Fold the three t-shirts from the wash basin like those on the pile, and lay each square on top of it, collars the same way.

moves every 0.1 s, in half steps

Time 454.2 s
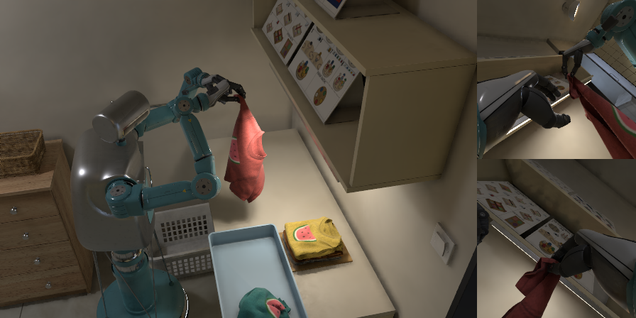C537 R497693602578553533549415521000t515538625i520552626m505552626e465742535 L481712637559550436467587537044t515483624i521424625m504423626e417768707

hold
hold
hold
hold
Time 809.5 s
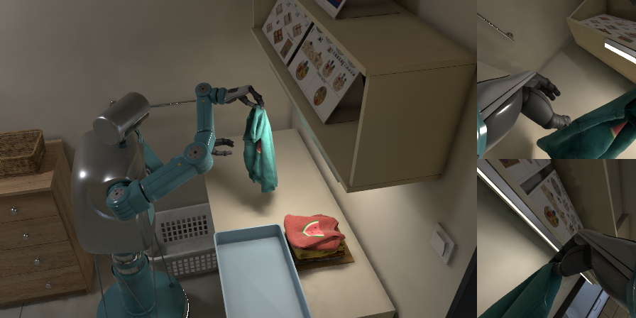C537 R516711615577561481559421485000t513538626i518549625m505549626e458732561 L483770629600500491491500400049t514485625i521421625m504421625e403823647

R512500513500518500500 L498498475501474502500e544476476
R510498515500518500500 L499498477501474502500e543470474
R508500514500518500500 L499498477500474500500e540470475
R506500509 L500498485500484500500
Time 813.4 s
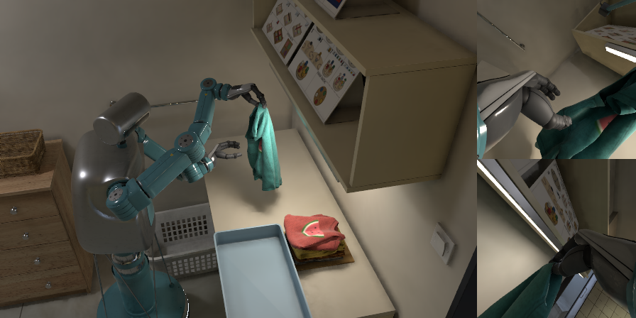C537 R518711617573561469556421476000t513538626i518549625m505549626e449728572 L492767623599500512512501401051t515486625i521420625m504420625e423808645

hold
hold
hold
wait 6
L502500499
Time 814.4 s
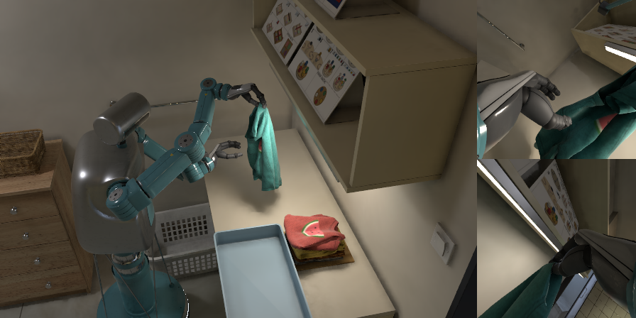C537 R518711617573561469556421476000t513538626i518549625m505549626e449728572 L492767622599500512512500401051t515486625i521420625m504420625e424808645

L511500500e513486510
L522500502499500498500e522474517
L529500503e525470518
L529500503498500501500e524472516
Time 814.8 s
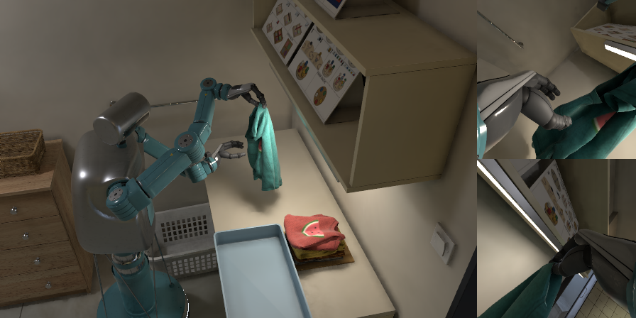C537 R518711618573561469556421476000t513538626i518549625m505549626e449728572 L496767623599499512512500401051t515486625i521420625m504420625e427804648

L529500503e523470514
L531500503e522470513
L531498503e520470513
L527498504e518472512
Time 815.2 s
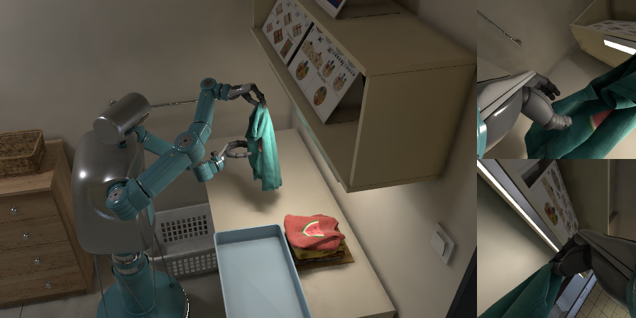C537 R518711617573561469556421476000t513538626i518549625m505549626e449728572 L503767623599500513513500401051t515486625i521420625m504420625e432798651

L517498504
hold
hold
hold
Lt500497500i500503500m500503500
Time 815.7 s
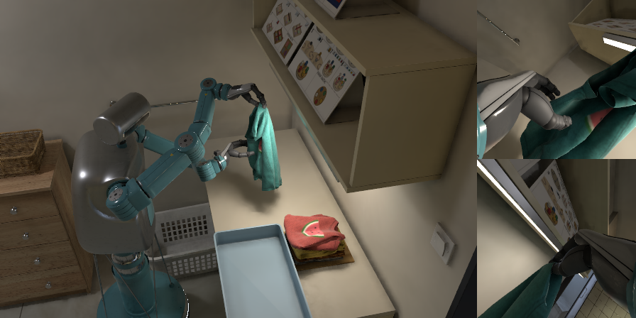C537 R518711617573561469556421476000t513538626i518549625m505549626e449728572 L505767624599500512512500401051t515486625i521420625m504420625e433795652

L502500499t500496500i500502500m500501500e504492505
Lt500490499i500506500m500503500
Lt500498500i500501500m500501500
Lt500493499i500505499m500504499
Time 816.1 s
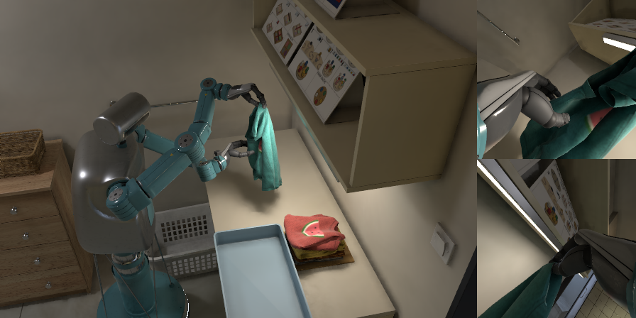C537 R518711617573561469556421476000t513538626i518549625m505549626e449728572 L505767624599500512512500401041t515480624i521424625m504423625e434794652

L500500500t500499500i500503500m500503500
Lt500499500i500501500m501500500
L502500499t500495499i500504500m500502500
Lt500501500i500501500m500500501
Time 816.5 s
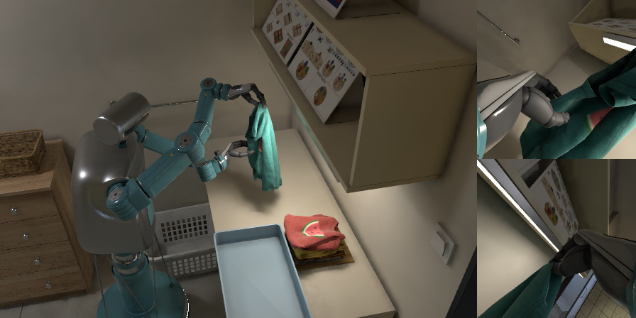C537 R518711617573561469556421476000t513538626i518549625m505549626e449728572 L505767624599500512512500401035t515476624i521428625m504425625e434794652

Lt500494500i500504500m500503500
Lt500502501i500499500m500500501
Lt500499501i500502501m500505500
Lt500499500i500502500m500502500
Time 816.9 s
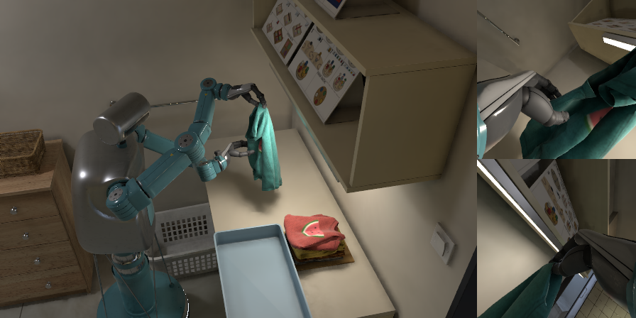C537 R518711617573561469556421476000t513538626i518549625m505549626e449728572 L505767624599500512512500401033t515476625i521429626m504428626e434794652

Lt500492498i500506499m500504499
Lt500498500i500502500m500501500
L503500501t500495499i500503499m500502499
Lt500501501i500501501m500502500
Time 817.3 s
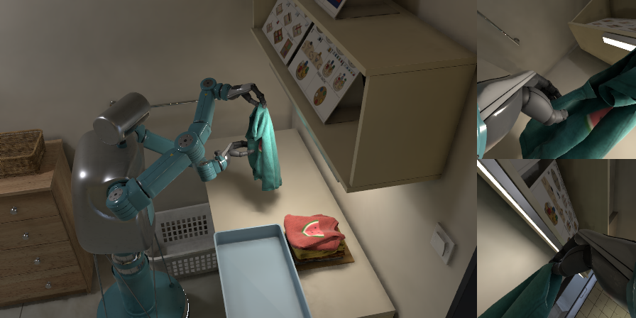C537 R518711617573561469556421476000t513538626i518549625m505549626e449728572 L506767624599500512512500401024t515471624i521433625m504430625e434794652

Lt500498500i500504500m500505500
L502500499t500498501
Lt500497500i500505500m500509500
L502498499t500497500i500505500m500505500
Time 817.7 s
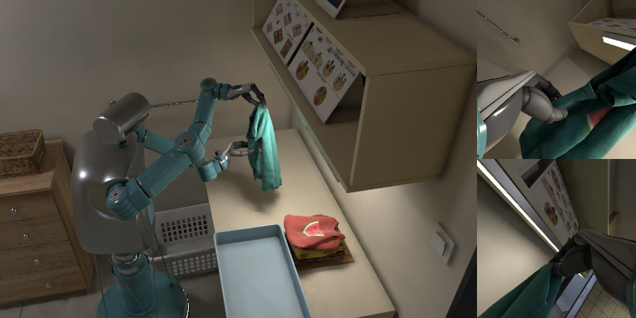C537 R518711617573561469556421476000t513538626i518549625m505549626e449728572 L506767624599500512512500401018t516470624i521437625m504435625e434794652

L503498501t500496500m500505500
Li500505500m500505500
Lt500496500i500505500m500505500
Lt499496500i500505500m500505500
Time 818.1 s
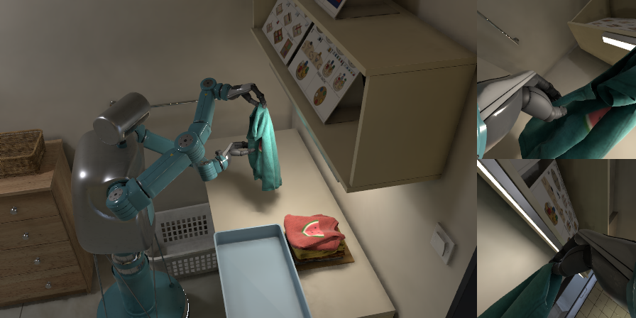C537 R518711617573561469556421476000t513538626i518549625m505549626e449728572 L506767624599500512512500401007t516465624i521444626m504443625e434794652

Lt499496500i500506500m500505500
Lt500496500i500505500m500505500
Lt500495500i500506499m500505500
Lt500495500i500506499m500505500
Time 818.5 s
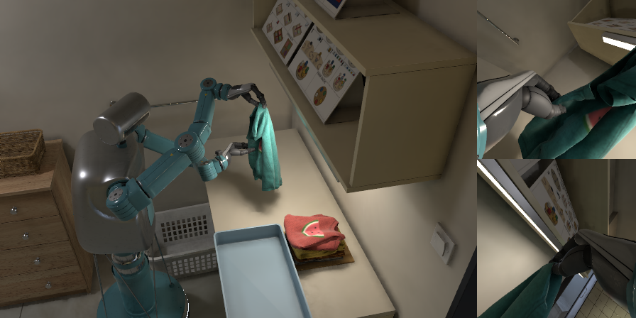C537 R518711617573561469556421476000t513538626i518549625m505549626e449728572 L506767624599500512512500401000t515462625i521448626m504448626e434794652

Lt500494500m500506500
Lt500493499i499503499m500502499
L502500499t501487496i499508497m500504497
Lt502480493i498513495m501506496
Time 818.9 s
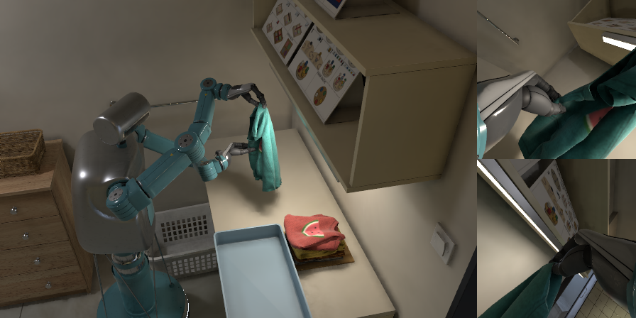C537 R518711617573561469556421476000t513538626i518549625m505549626e449728572 L506767624599500512512500401000t515461626i522448626m504450626e434794652

L500500500t502478491i498516494m501508496
hold
hold
hold
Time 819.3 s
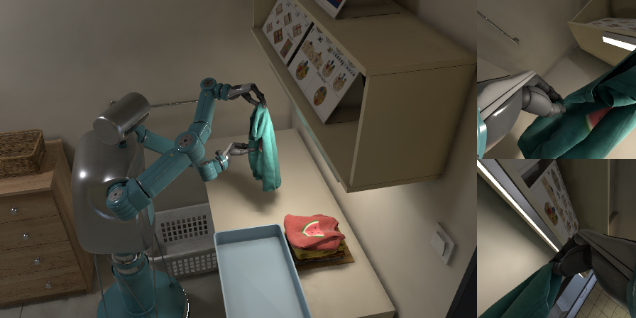C537 R518711617573561469556421476000t513538626i518549625m505549626e449728572 L506767624599500512512500401000t514461625i521449626m504450626e434794652

hold
hold
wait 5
R500498496500494500500 L499494507509504501500
R500498489500490500500 L497488514517508504500e492510527
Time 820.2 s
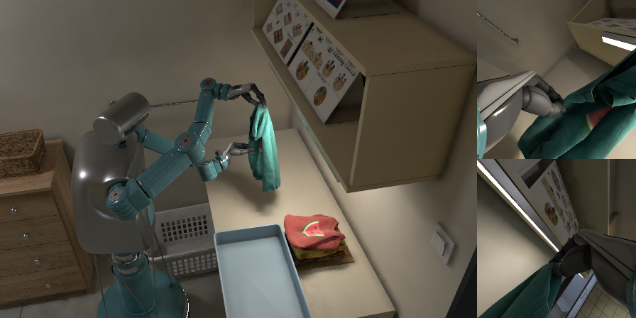C537 R518711617573561470557421477000t513538626i518549625m505549626e450728571 L506767624599500511511502401000t514461625i521449626m504450626e434794653

R500498485500488500500e525494455 L497484520522508506500e486518529
R499500487500488500500 L497486520522508506500e485518528
R499500487500486500500e520492459 L496484521521508504500
R500500489500486500500 L496484521521510504500
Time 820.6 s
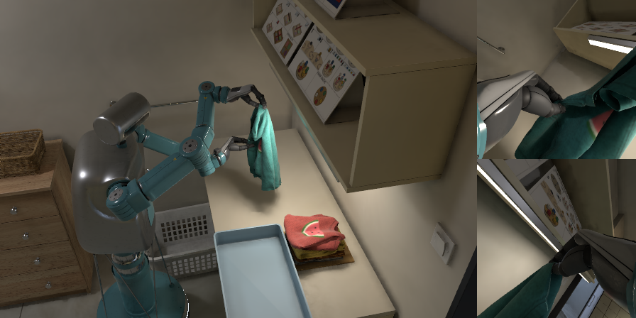C537 R518711615576561476558421482000t513538626i518549625m505549626e455727562 L506764628600503506505516401000t514461625i521449626m504450626e431797660

R499498487500488500500e513490458 L496484521522510506500
R499500487500488500500 L496486521522508506500
R498500486500486500500 L495484519521508504500
R501502487500486500500 L497484520521508504500
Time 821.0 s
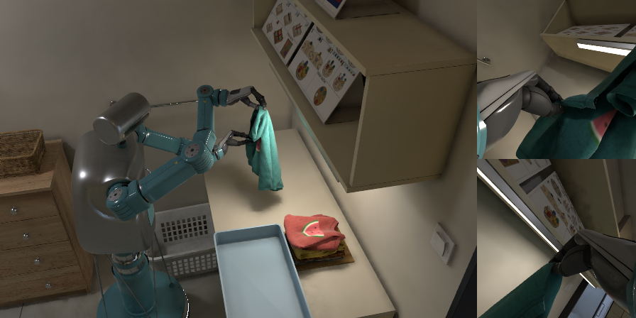C537 R518711613578560485559420488000t513538626i518549625m505549626e458726554 L504760632600507500497533406000t514461625i521449626m504450626e430795669

R501502487501488497500 L498482522521510504500
R499504487501488497500 L496480523522510506500
R498504486500486500500 L496480523522508506500
R500504485500486500500e510502459 L498478522521508504500
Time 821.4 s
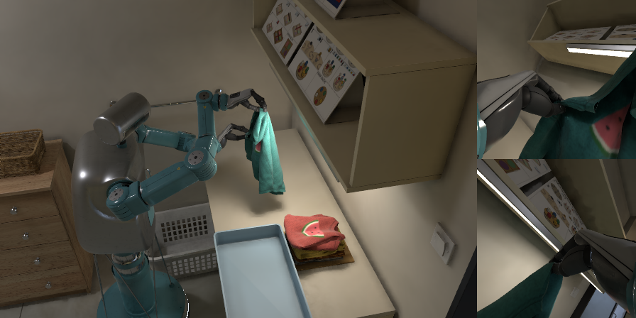C537 R518712610580559492559420494000t513538626i518549625m505549626e462728546 L504757637599512495490547412000t514461625i521449626m504450626e428792678

R498504486499488498500 L497480520521508504500e486474546
R499506487499488498500 L496480521520510507500
R497506488500486500500 L496478521520510507500
R498506486500486500500 L497478520522508506500t503479492
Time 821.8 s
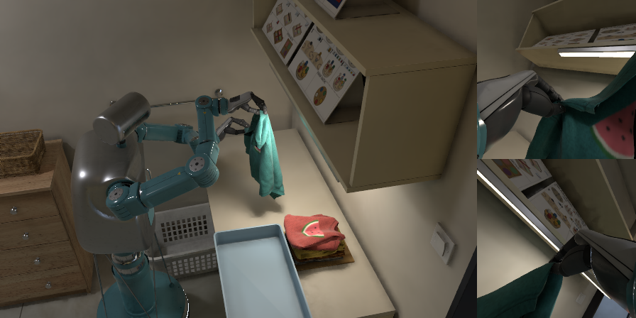C537 R517713608581559500559419500000t513538626i518549625m505549626e463729538 L503753641598517490482559421000t514461625i521449626m504450626e425787688

R501506487500486500500e511522468 L497478520522508506500
R499506487499488498500 L496476521522510506500
R498506490501488497500 L497474520521510504500
R498508490501488497500 L497476520519508505500
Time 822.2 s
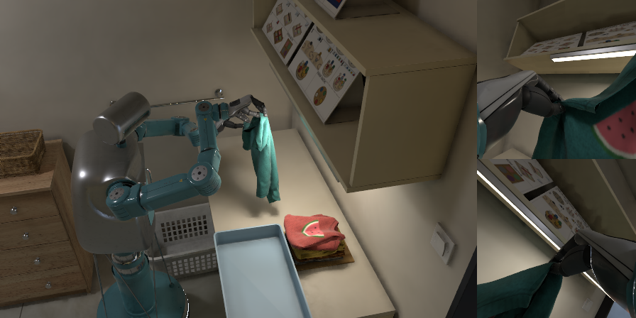C537 R517714605581558508557418505000t513538626i518549625m505549626e465733531 L503748645597523487475570433000t514461625i521450626m504450626e421781696

R500510489500486500500 L499474518520508507500
R498510490500486500500 L499474518522510506500
R498508490501486497500 L499472518521510504500
R498510490501486497500 L500474517522510506500
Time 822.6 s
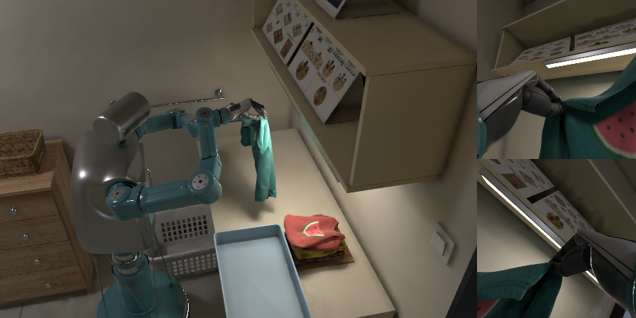C537 R517716604581557516556418510000t513538626i518549625m505549626e466736525 L502743649595529485468578446000t514461625i521450626m504450626e417775703

R497510488499488498500 L500472517522508506500e480460530
R497508488500488500500 L500472517522508506500
R497508493500486500500 L500474515520508507500
R497510493502486499500 L500474515519510505500
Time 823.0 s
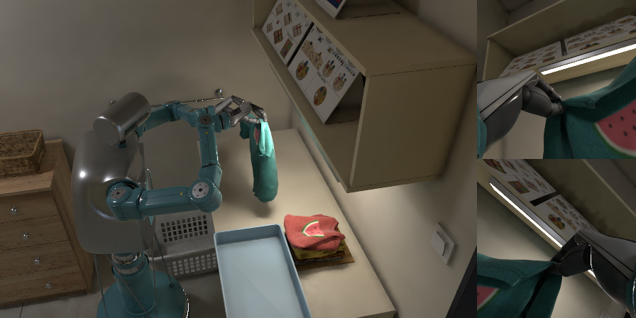C537 R517717602580556522554417515000t513538626i518549625m505549626e466739518 L502738652592535485462583459000t514461625i521450626m504450626e413767709

R498510494501486497500 L501474513521510504500
R498510494501486497500 L501474513522510506500
R499508496499488498500 L500474511522508506500
R497508497500488500500 L500474511522508506500
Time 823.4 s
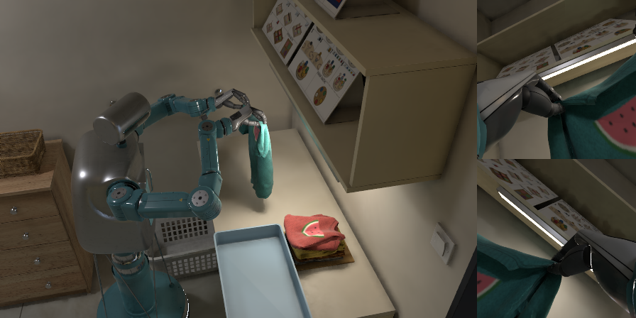C537 R516720601578555531551416520000t513537626i518549625m505549626e465743513 L503732655590542485456587477000t514461625i521450626m504450626e409761712

R497508499502486499500 L499476509521510504500
R497508499502486499500 L500476511519510505500
R497506499501486497500 L499476509520508507500
R497508499501486497500 L499476509522508506500
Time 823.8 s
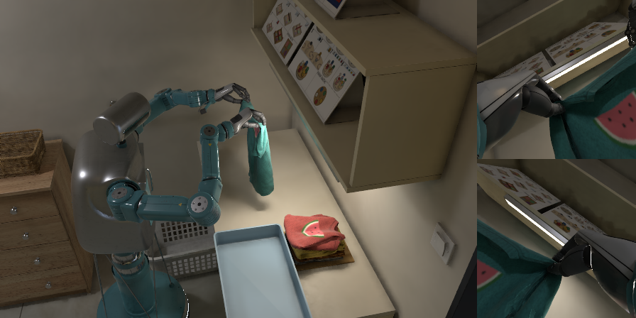C537 R515721601575554539548416524000t513537626i518549625m505549626e465746509 L502727657587548486451587493000t514461625i521450626m504450626e405755714

R497508499500486500500 L499476509522508506500
R497508499500488500500 L502476510519508505500e485462506
Re497504486 L500482506512506504500
hold
